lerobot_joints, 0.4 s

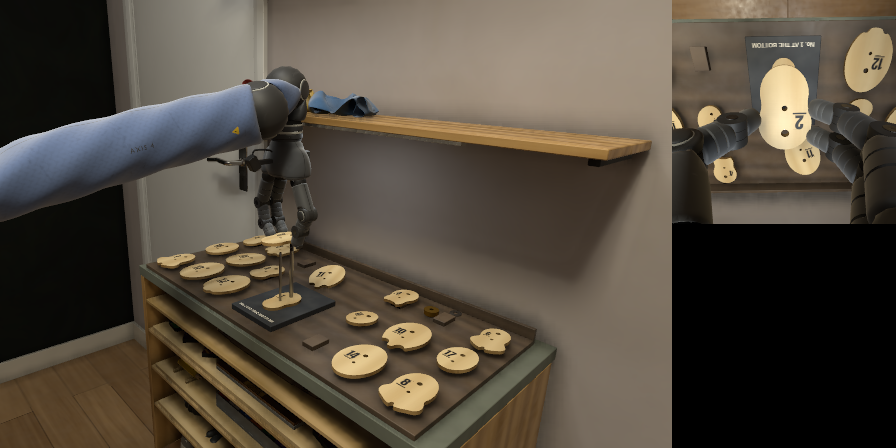R joints 37 4 23 73 -31 -110 -62, 910 -440 166, 2 0 -100, 33 94 1, 46, tips 0 -34 176, 15 33 178, -15 35 178. Torso joints 946. Base. Camera 199 -949 441, 84 47 -28, 50 -86 4
{"j1.pos": 36.6, "j2.pos": 3.9, "j3.pos": 22.8, "j4.pos": 73.4, "j5.pos": -31.1, "j6.pos": -109.9, "j7.pos": -62.2, "grip.pos": 30, "thumb_x.pos": 0.0, "thumb_y.pos": -34.4, "thumb_z.pos": 176.3, "index_x.pos": 15.2, "index_y.pos": 32.8, "index_z.pos": 177.7, "middle_x.pos": -15.2, "middle_y.pos": 34.6, "middle_z.pos": 177.9, "t1.pos": 945.8, "forward.pos": 0.0, "left.pos": 0.0, "turn_left.pos": 0.0}

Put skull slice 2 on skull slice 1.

{"j1.pos": 36.3, "j2.pos": 4.1, "j3.pos": 22.5, "j4.pos": 72.7, "j5.pos": -31.1, "j6.pos": -109.0, "j7.pos": -62.0, "grip.pos": 20, "thumb_x.pos": 0.0, "thumb_y.pos": -20.1, "thumb_z.pos": 172.5, "index_x.pos": 15.2, "index_y.pos": 22.2, "index_z.pos": 175.0, "middle_x.pos": -15.2, "middle_y.pos": 22.9, "middle_z.pos": 175.1, "t1.pos": 945.8, "forward.pos": -0.2, "left.pos": 0.0, "turn_left.pos": 0.0}
